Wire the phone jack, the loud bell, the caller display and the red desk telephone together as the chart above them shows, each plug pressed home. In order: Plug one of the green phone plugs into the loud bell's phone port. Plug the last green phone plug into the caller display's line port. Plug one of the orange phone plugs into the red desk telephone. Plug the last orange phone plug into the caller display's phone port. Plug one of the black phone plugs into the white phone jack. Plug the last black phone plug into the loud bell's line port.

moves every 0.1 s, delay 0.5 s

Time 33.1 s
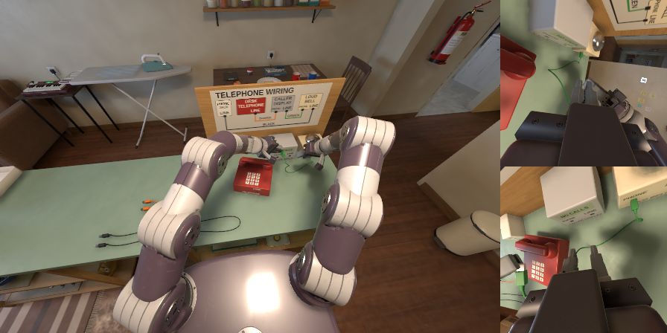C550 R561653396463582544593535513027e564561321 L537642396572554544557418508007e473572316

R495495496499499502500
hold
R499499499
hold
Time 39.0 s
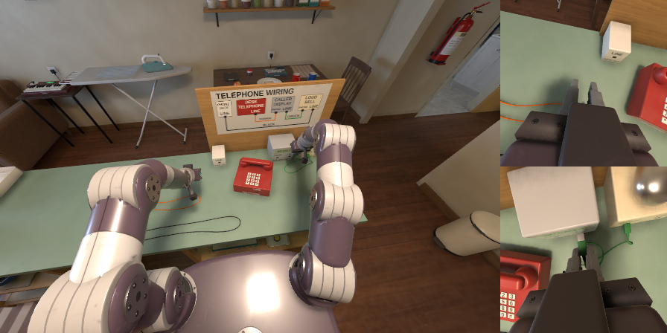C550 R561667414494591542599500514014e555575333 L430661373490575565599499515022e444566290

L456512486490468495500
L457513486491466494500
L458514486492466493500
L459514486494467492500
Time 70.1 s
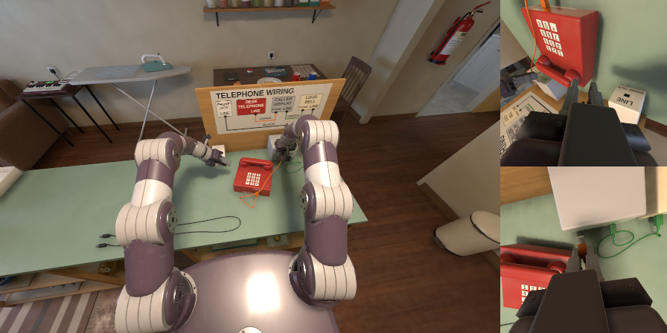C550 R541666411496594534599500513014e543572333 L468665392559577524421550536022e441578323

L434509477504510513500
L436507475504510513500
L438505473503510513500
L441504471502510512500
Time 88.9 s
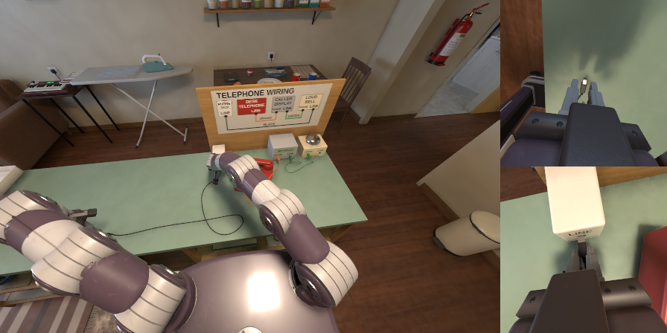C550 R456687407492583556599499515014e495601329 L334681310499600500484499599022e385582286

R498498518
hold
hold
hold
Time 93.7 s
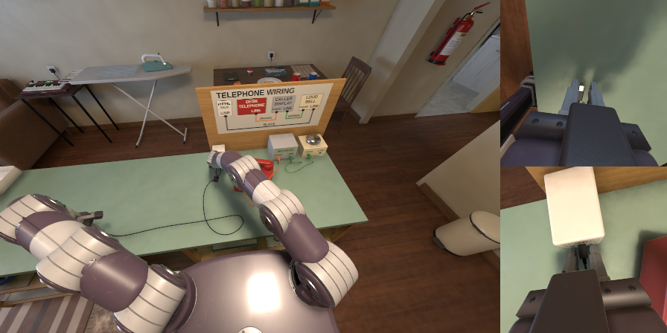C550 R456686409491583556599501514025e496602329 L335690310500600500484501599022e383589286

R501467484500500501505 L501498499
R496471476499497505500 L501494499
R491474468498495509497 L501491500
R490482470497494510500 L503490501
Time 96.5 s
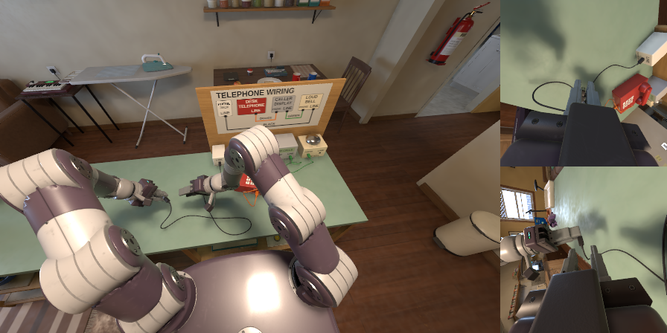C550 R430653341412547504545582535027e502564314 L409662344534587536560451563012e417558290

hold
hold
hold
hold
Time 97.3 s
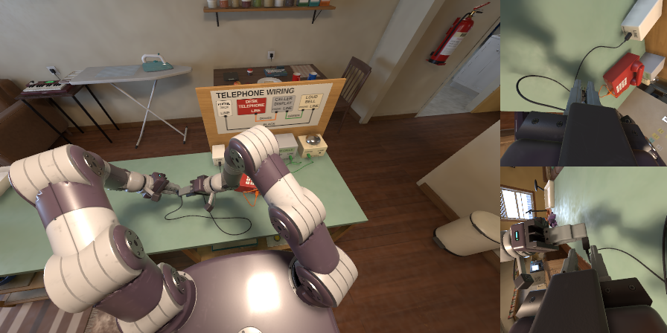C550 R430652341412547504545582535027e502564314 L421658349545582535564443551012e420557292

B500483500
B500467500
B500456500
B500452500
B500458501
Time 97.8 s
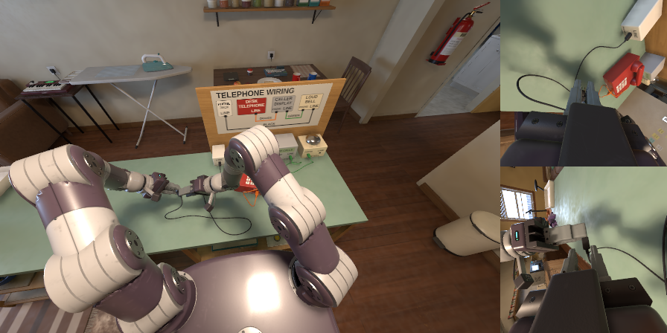C550 R430652341412547504545582535027e502564314 L421658349545582535564443551012e420557292

R497500498 B499472501
hold
hold
hold
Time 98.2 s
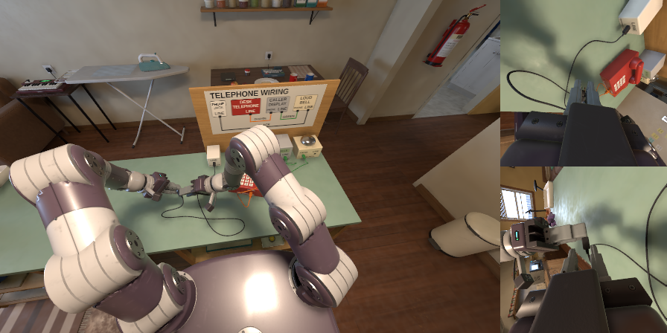C550 R431652341412547504545582535027e504564315 L422658349546582535564443551012e422557292

hold
hold
hold
L501499499
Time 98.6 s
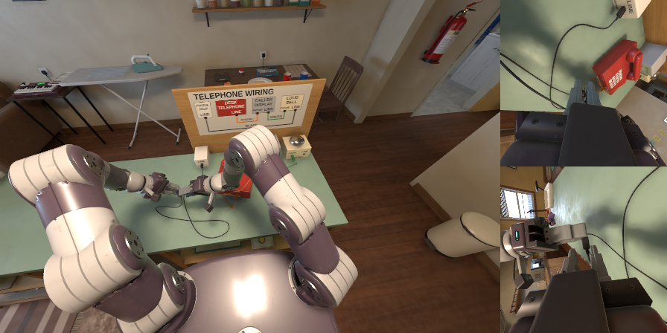C550 R429652341411546504545582535027e499564314 L419658349545582535565443551012e418557292

hold
hold
hold
R497503500
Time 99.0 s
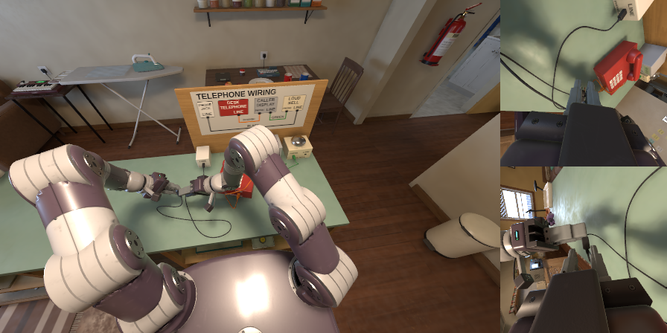C550 R430652341412547504545582535027e502564314 L421658349545582535564443551012e421557292

R491507500
R487510499
R487511499
R491508498
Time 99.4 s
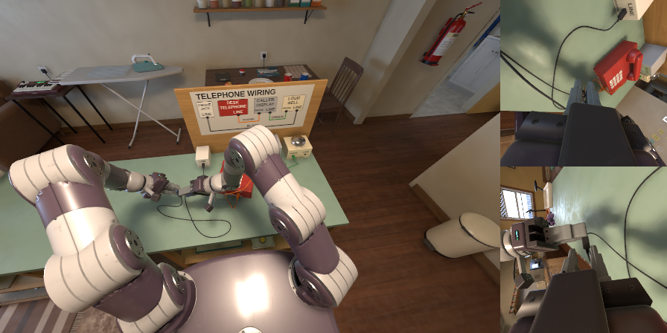C550 R430653341412547504545582535027e502564314 L421658349545582535564443551012e420558292

R495504498500500500473
R498500499
R500499499
hold
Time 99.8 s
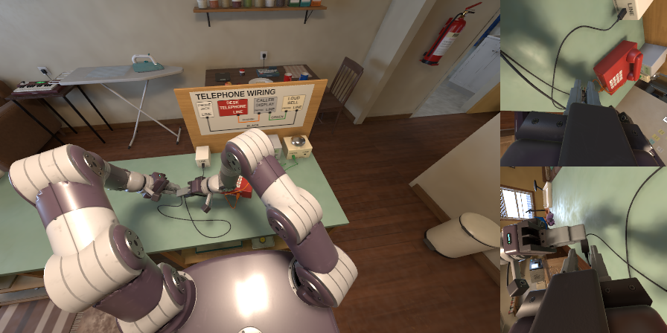C550 R426655341412547504545582535027e499567315 L420658349545582535564443551012e420558292

hold
hold
hold
hold
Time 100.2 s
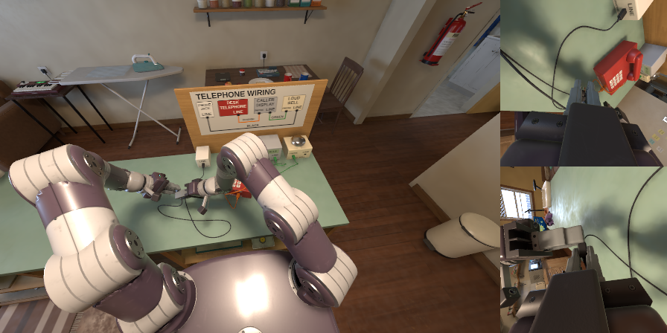C550 R423658341412547504545582535014e497570315 L420658349545582535564443551012e420557292

L501499499500500500515
L501499499500500500510
hold
hold
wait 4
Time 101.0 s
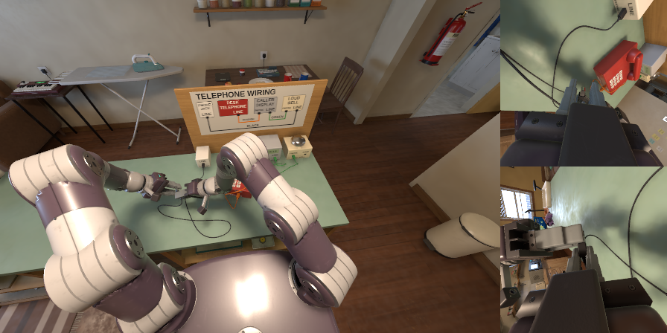C550 R423658341412547504545582535014e497570315 L420658349546582535564443551025e420558292

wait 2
R508500503502501498500 L499496498
R517502507505502495500 L495491497
R532503514510503490500 L491484496
R547504521514505485500 L487480495
R555505526517506481500 L487482496
R559506529518507479500 L490486498
R560506530518507477500 L495492498
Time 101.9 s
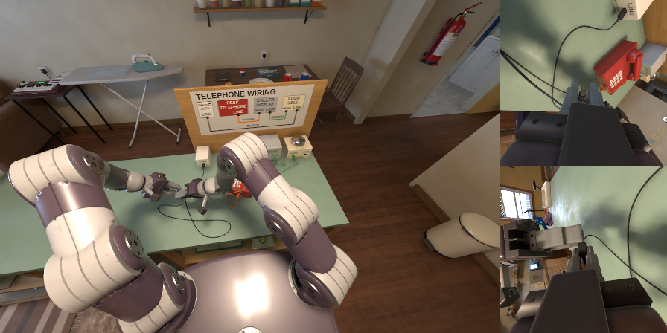C550 R424658341412548505546581535014e497569315 L420657349546582535564443551022e420557292

R561506529518506477500
R562505529518506477500
R562503530517506478500
R562503528511506479500
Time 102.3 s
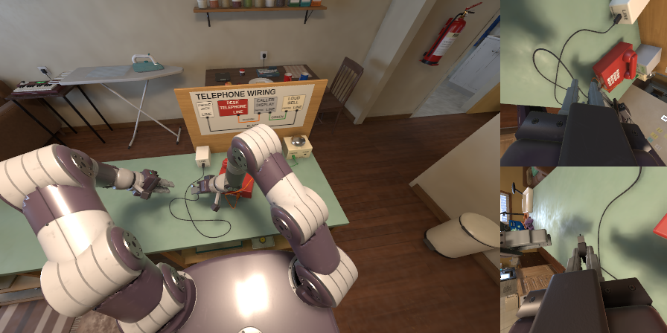C550 R441660350423561520562563546014e504563315 L415651347545582535564443551022e419554289

R562503526503508480500
R561504523493511483500
R559504520485513487500
R547502515486512490500
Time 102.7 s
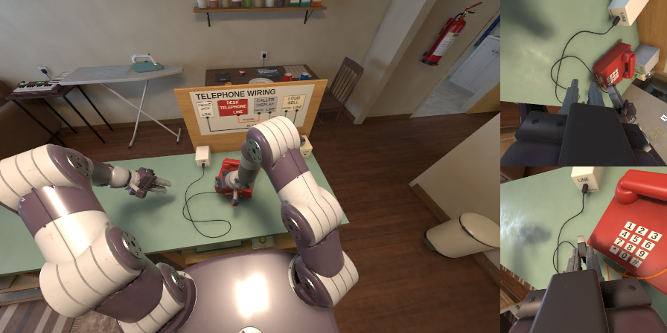C550 R466663363447573543581528552014e512557313 L413649347546582535564443551022e419554288

R529500509490507494500
R517499506493504498500 L501499499
R516499505494504499500
R516500505495503499500
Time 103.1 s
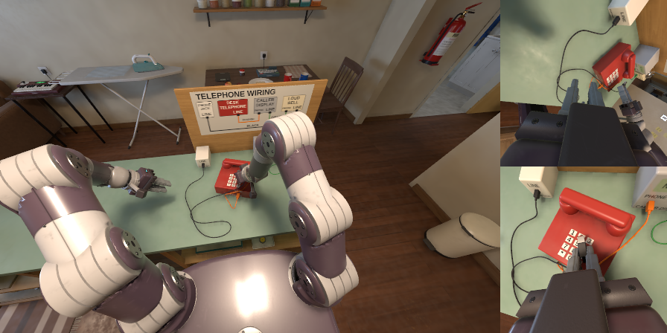C550 R491665374473582551590502544014e520556315 L413649347546582535564443551022e419554288

R516501504495503499500
R515500504495504498500
R515500504495504498500
R523500506492505497500
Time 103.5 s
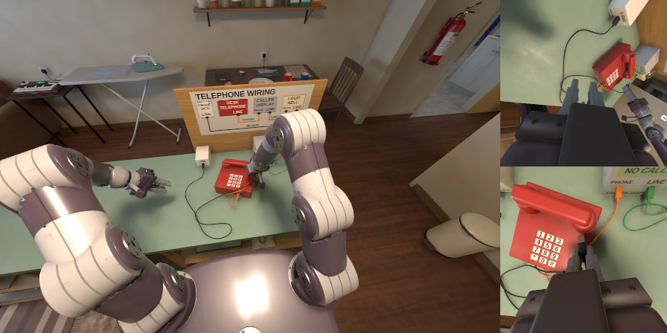C550 R504666378487591539594500533014e525556318 L413649347545582535564443551022e419554288

R540500511485509496500
R554501516480513496500
R558502518480514497500
R557502520487511498500
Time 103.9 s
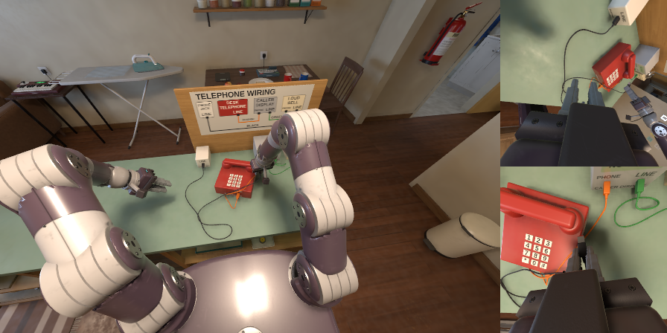C550 R511666380490594532596501528014e528557320 L413649347545582535564443551022e419554288

R556502522498506499500
R556503525509502500500
R555505529518499500500
R555506532523497501500
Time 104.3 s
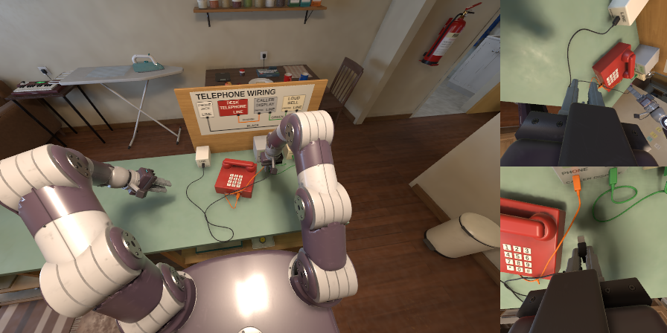C550 R526666385497599513599501516014e535562327 L413649347546582535564443551022e419554288

R554505532524497501500
R552505530524497501500
R550504529524497501500
R544502524520498501500
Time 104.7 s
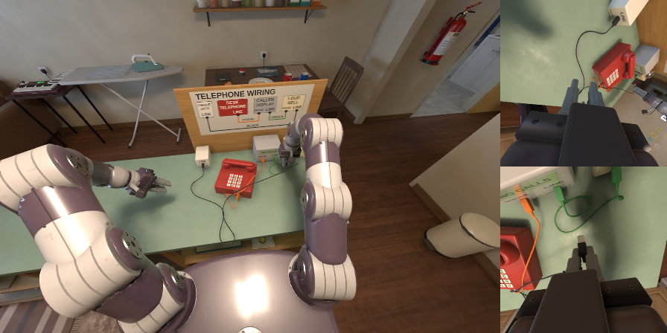C550 R549668394498600506600501506014e547570333 L413649347545582535564443551022e419554288

R534499517515499501500
R520498510509499500500
R508499504
R502499500502500500500
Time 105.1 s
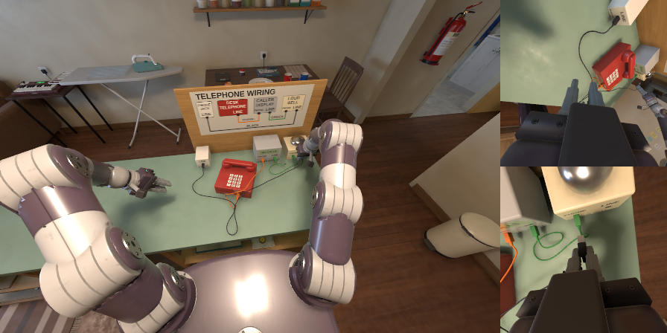C550 R571671408495593537599501510014e560574333 L413649347545582535564443551022e419554288

hold
hold
hold
hold
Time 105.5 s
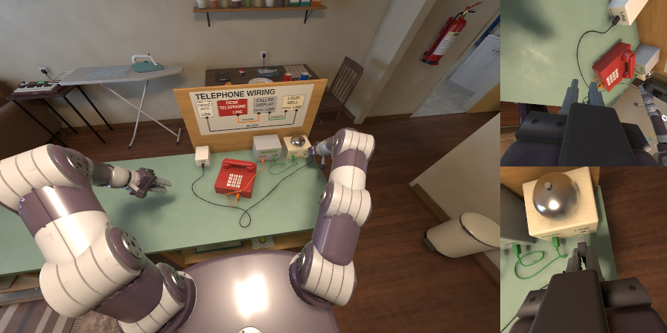C550 R585671416492583556599501513014e569580333 L413649347545582535564443551022e418554288

hold
hold
R499499499
R498499499 L499500499
hold
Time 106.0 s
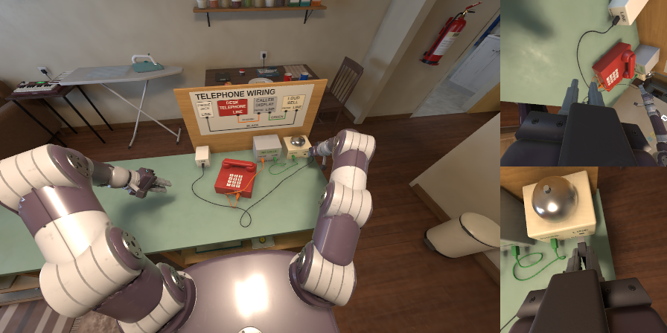C550 R586671416492582557599500513014e570581332 L413649347545582535564443551022e419554288

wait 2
R500504498
R500511498
R500520499500500499500
R500526499
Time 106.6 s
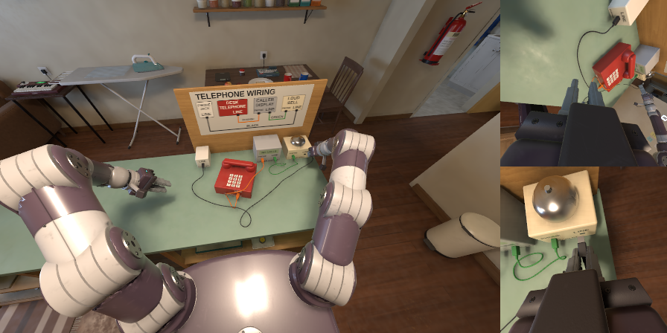C550 R585671416492582557599500513014e570581332 L413649347545582535564443551022e418554288

R499527499
R498522500
R498514500
R499506500
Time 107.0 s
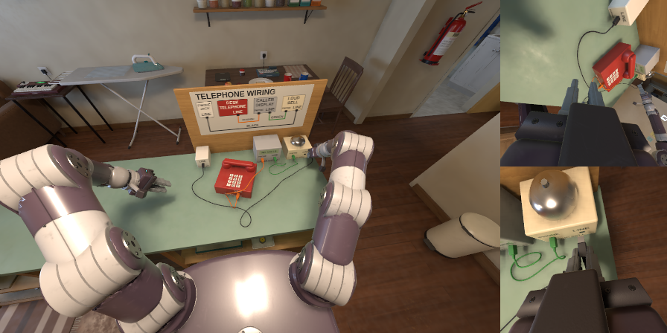C550 R585675416492582557599500513014e570582333 L413649347545582535564443551022e418554288

hold
R500500499
hold
hold
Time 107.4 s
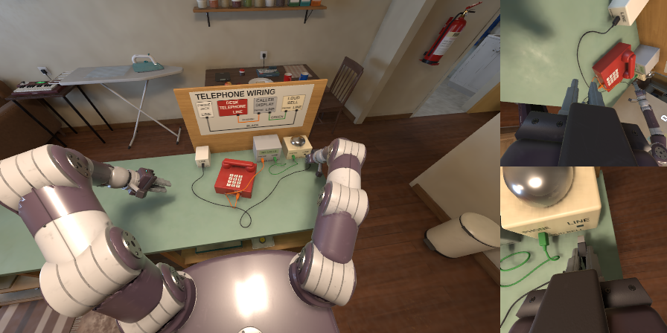C550 R585686416492582557599500514014e570591335 L413649347545582535564443551022e418554288

hold
R500499506
R499499512
R499498511
R499498507500500500500
R499498505
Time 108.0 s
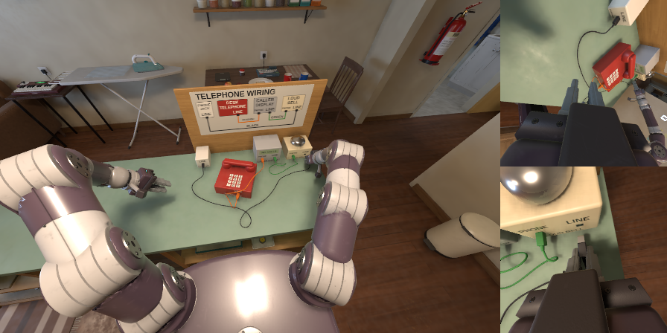C550 R585687416493582557599500513014e570592336 L413649347545582535564443551022e418554288

R498499505
R498499506
R499498508
R498499509
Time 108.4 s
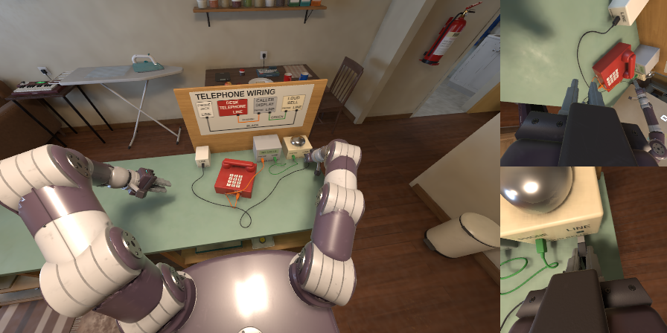C550 R584687420493582557599500514014e570595337 L413649347545582535564443551022e418554288

R498499510
R498499510
R499499508
R499499508
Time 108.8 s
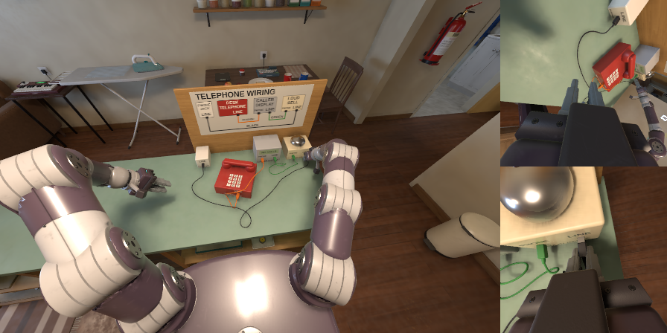C550 R584687422493582556599500513014e569597338 L413649347545582535564443551022e418554288

hold
hold
R499500504
R500500499502500500515
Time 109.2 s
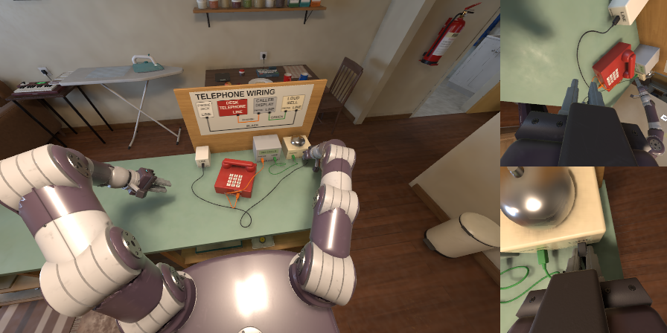C550 R584687426492583556599500514014e569600340 L413649347545582535564443551022e418554289

R499500499501500500511
hold
hold
R501497497 L500498497
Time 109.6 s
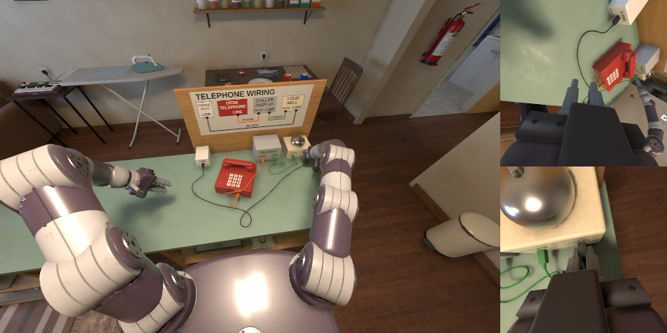C550 R584687426492583556599500514014e569600341 L413649348545582535564443550022e418554289

hold
R500499498
R500497496
R501493492
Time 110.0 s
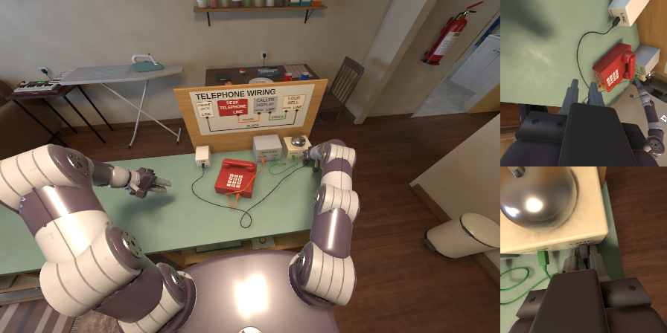C550 R584688425492582556599500514025e569599339 L413649347545582535564443551022e419554288

R502485487
R502479483500500500515
R503472479
R503466475
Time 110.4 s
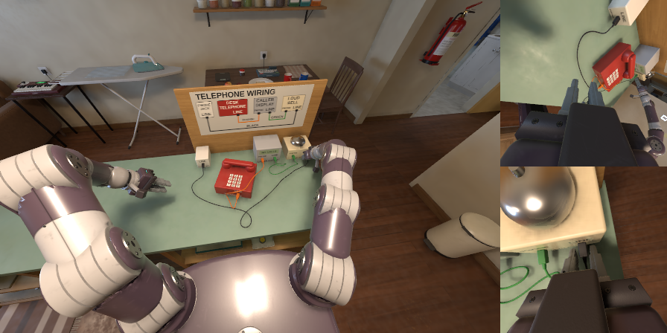C550 R584687425492582557599500514025e569599339 L413649347545582535564443551022e418554288

R504459473
R505456472
R505455473
R503459476
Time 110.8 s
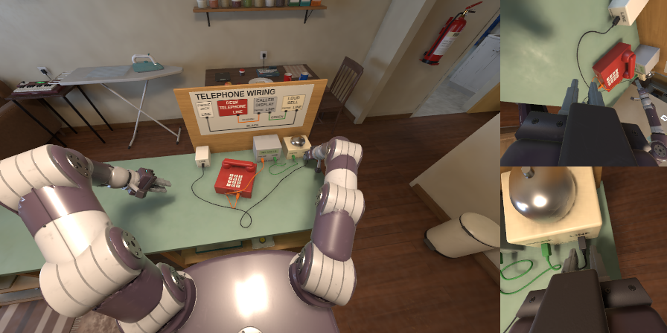C550 R584682420492582557599500513030e570591336 L413649347545582535564443551022e418554288

R501469482
R500480488
R500490494
hold
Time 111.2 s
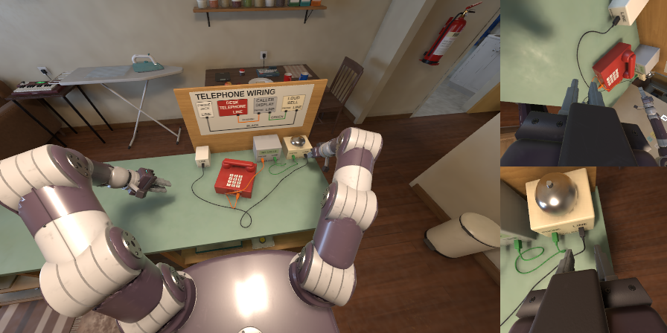C550 R586666410493582557599500513040e570574328 L413649347545582535564443551022e418554288

hold
hold
hold
hold
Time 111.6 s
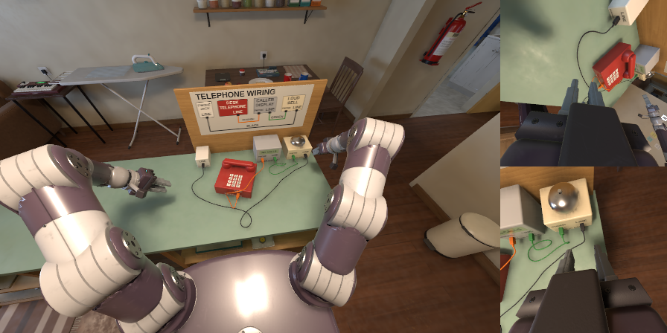C550 R587653403493582557599500513040e569562320 L413649347545582535564443551022e418554288

hold
hold
hold
hold
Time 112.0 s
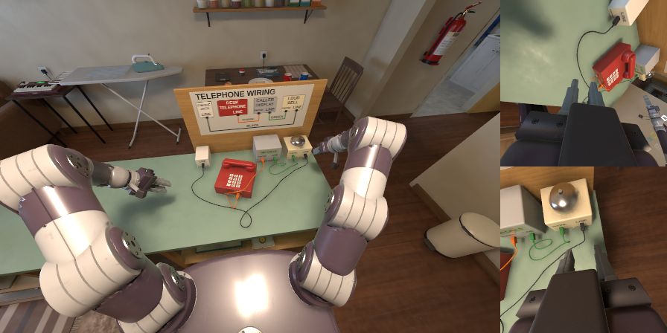C550 R587652402492582557599500514040e568562320 L413649347545582535564443551022e418554288

hold
hold
hold
hold
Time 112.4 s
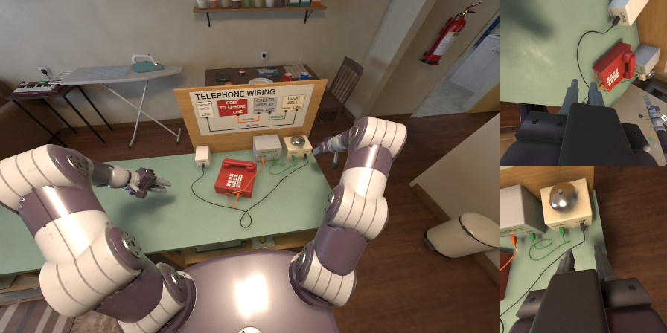C550 R587652402492582556599500514040e568562320 L413649347545582535564443551022e418554288

hold
hold
hold
hold
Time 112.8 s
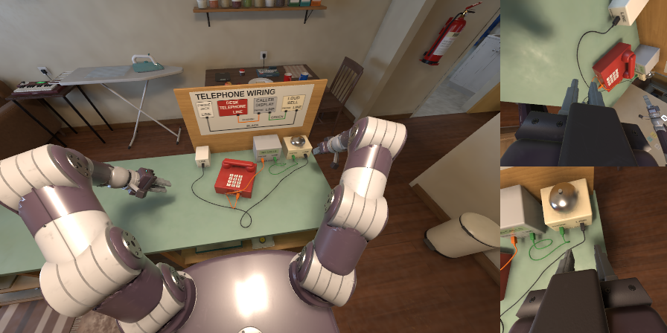C550 R587652402492582556599500514040e568562320 L413649347545582535564443551022e418554288

done
